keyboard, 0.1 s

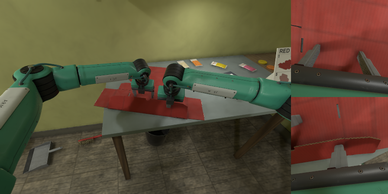R 115 475 456, 6 97 23, 98 -1 -18, 0. L -10 509 569, 5 96 26, 98 0 -17, 90. Base. Head 5 43. Camera 526, 0 68 73, 100 0 0

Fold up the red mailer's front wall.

R> d1 f8 w4 k1
